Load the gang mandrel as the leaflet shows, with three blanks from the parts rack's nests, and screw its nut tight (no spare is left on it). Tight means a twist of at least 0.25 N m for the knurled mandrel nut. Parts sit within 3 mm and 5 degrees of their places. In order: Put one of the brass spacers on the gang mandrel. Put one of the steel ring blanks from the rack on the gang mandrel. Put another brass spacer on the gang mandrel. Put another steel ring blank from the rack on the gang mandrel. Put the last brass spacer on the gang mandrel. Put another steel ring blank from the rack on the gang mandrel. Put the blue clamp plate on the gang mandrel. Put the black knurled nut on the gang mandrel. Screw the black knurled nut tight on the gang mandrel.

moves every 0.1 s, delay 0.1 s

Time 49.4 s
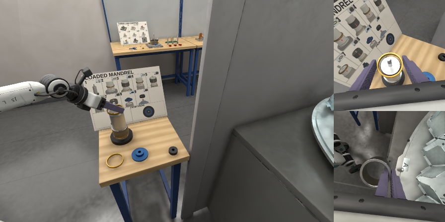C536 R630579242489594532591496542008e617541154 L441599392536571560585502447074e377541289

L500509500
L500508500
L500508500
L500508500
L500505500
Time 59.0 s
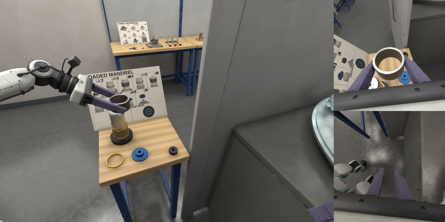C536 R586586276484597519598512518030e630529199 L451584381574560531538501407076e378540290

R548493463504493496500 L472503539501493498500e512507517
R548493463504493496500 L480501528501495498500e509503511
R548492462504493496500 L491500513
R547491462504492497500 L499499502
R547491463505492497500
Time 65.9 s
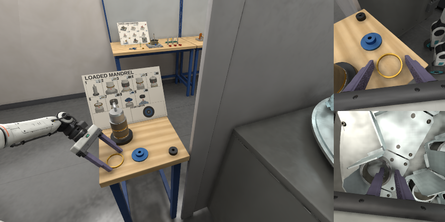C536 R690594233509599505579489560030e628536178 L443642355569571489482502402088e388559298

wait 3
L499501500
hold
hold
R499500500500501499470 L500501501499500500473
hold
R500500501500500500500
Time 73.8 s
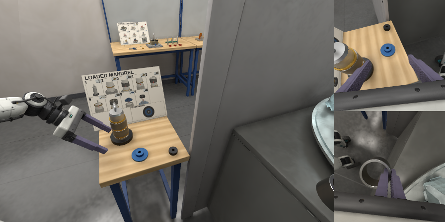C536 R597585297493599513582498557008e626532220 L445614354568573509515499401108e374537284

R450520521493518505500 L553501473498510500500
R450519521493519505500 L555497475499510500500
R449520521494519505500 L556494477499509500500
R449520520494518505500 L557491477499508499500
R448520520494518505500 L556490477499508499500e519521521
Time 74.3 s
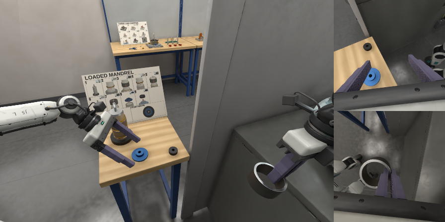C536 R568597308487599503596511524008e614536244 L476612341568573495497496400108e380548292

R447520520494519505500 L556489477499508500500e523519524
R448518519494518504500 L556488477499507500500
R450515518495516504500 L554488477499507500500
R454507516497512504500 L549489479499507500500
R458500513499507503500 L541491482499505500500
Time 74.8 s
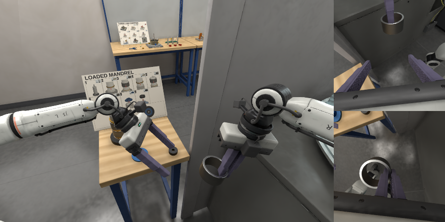C536 R539607317481598497598519492008e596542261 L506606329566573484483494402108e396558306

R463495511500503502500 L524494489500503499500
R467492509 L507498496500501499500
R471492508
R477494506
R488497503
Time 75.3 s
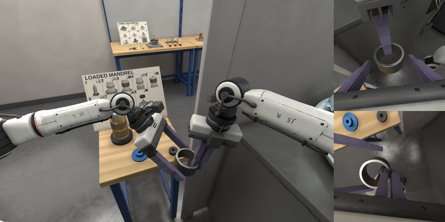C536 R521604322480598497597520489008e583541268 L512605326566573482481494402108e400560308

R496498501
hold
hold
L501497498500500500460
L502495497500500500460
L502497498500500500460
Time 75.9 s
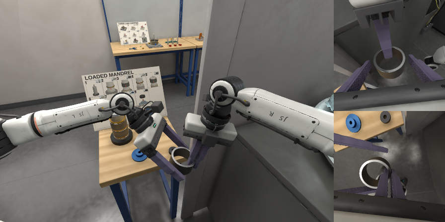C536 R521604322480598498597520489008e582541269 L513604325566573482481494402108e400560308

L501499499500500500466
hold
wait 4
R500500500500500500522
R501499500
hold
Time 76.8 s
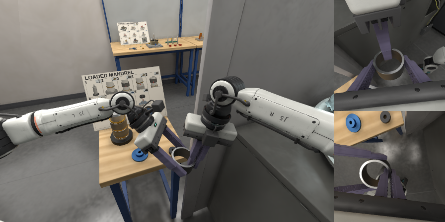C536 R521605322480598498597520489008e582540269 L513604325567573482481494402077e400560308

R501499500
R500500500
hold
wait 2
R501499500
hold
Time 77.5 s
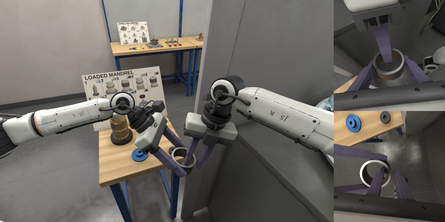C536 R521604322480598498597520489030e582540269 L513604325566573482481494402077e400560309

R502495500
R504489500
R506480500
R509473499
R522477496 L494494505501497499500
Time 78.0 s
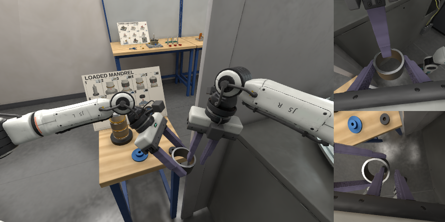C536 R524596322480598498597520489030e584536268 L513604325566573482481494402077e400560309

R541490492 L485486516501491499500
R553498488501497500500 L476477526502484498500
R556498484503492498500 L468470534503479497500
R555493480504488497500 L462469538503476497500
R553488478505484496500 L459470540503475497500
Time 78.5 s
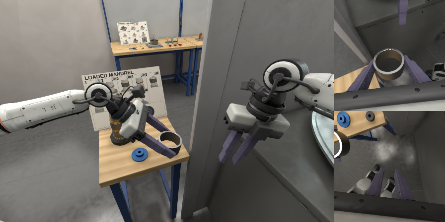C536 R552592315482598500598518501030e604535255 L498592340571570508513498401077e386549299

R553487478506481495500 L459473542503475497500
R553488477507480495500 L457477543503475497500
R553487477507480496500e528494461 L456483543503474497500
R552486476506480495500e525492458 L456490542504474497500
R552486476506480495500 L455497543504475497500
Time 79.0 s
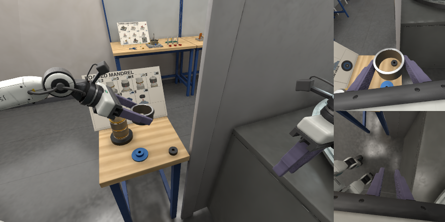C536 R582584303489599509592507539030e621531233 L474581363561565546559502419077e375537285

R552486477506480495500 L453501545503476497500
R553485479506480495500 L452504545502478498500
R552486479506480495500 L452506543502481498500
R551486478507480496500 L454507539503484499500
R551486478507480496500 L458505536502486499500
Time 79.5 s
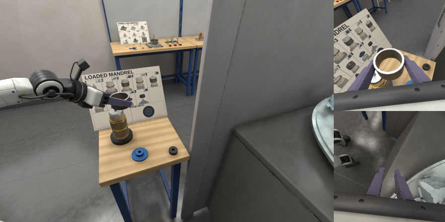C536 R614575290492598520567490573030e629531209 L446584388539559571587501450077e373534282

R548487479506481495500 L471503526501490499500
R544488482505483495500 L487501511501496500500
R532491487504488497500
R514496494
R502500499500499499500
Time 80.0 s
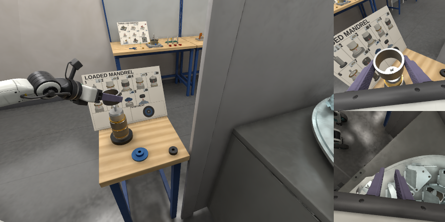C536 R631570284492596526549481585030e630532197 L440584393535558573590501456077e374535283

hold
hold
hold
hold
L501498500
hold
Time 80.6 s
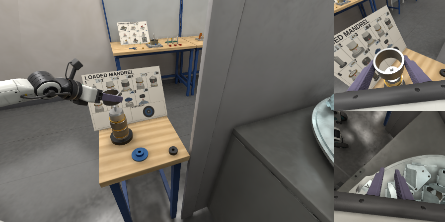C536 R630570284493596525549481585030e630532197 L441584393535558573590501456077e374535283

hold
hold
L501507500501500500500
L502516501
L501525501
L500529501
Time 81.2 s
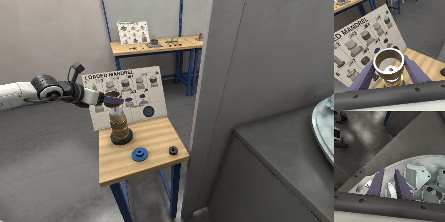C536 R630570284493596525549481585030e630532197 L441590394535558574590502456077e375537285

L500524500
L500516499
L499510499
L500510498
L500514499
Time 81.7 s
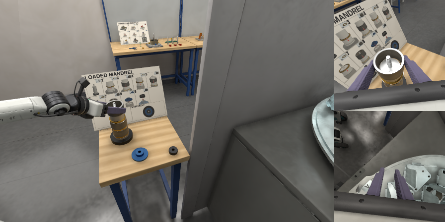C536 R630570284493596526549481585030e630532197 L441601394535558574590502456077e375540286

L500517500
L499513500
L499507499
L499502499
hold
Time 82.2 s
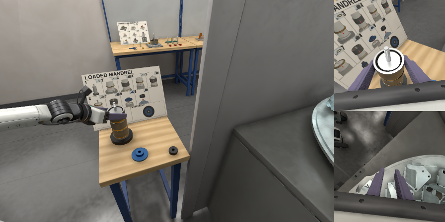C536 R630570284493596526549481585030e630532197 L441607394535558574590502456077e376542287

hold
L500501500500500500521
hold
hold
L500500500
hold
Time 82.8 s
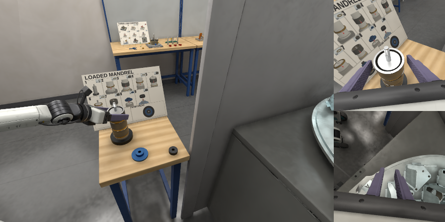C536 R630570284493596526549481585030e630532197 L441608394535558574590502456098e376542287

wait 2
L500499500
L497499493
L490499480
L486497466
L486493455499502501500
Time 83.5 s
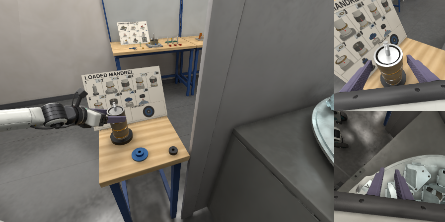C536 R630570284493596526549481585030e630532197 L437607385535558574590502456098e373534282

L500492450497505502500
L522492453495508503500e495478482
L537503465494509504500e501496502
L544520481494509504500
L546533493494509503500
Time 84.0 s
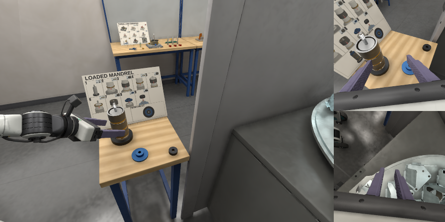C536 R630571284493596526549481585030e630532197 L449608365540566564583503444098e372529279

R500500500 L543538499495507502500
L539537501496506502500
L534533503498505502500
L524524503498503501500
L510511501
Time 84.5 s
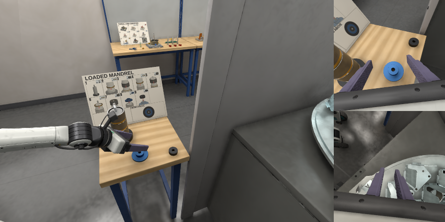C536 R630571284493596525549481585030e630532197 L469627366544571554577502436098e380552291

hold
hold
hold
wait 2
L499500500
hold
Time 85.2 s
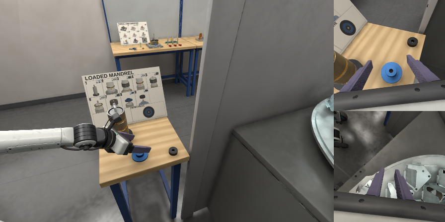C536 R630571284493596526549481585030e630532197 L469627366544571554576502436098e380552291

hold
L500500501
hold
L500502500500500500463
L499509498
L498517497500501501500
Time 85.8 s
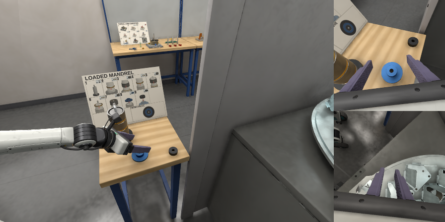C536 R630571284493596526549481585030e630532197 L469628366544571554576502436098e381553291

L498523496
L498525497
L499520498
L500513500
L500506500
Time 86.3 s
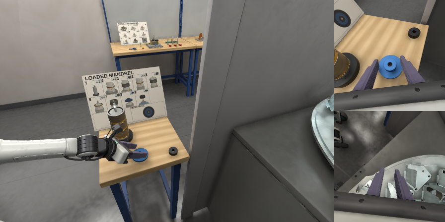C536 R630571284493596526549481585030e630532197 L468640364544572554576502435061e382558292

hold
L500500500
hold
L500500500500500500463
hold
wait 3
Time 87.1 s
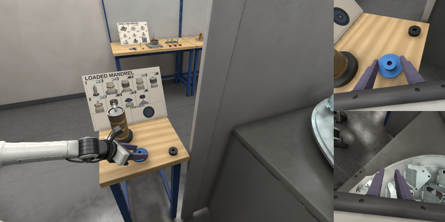C536 R630571284493596526549481585030e630532197 L468640364544572554576502435053e382558292

hold
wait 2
L500499500
L500491500
L500481500500499500500
L499467503501497500500
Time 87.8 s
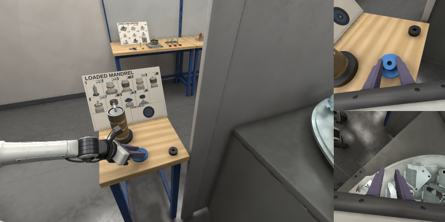C536 R630571284493596525549481585030e630532197 L468638364544572554576502435036e382556291

L497456504501495499500
L495450504500493499500
L494446505501490500500
L494444507501488500500
L494444508500488499500
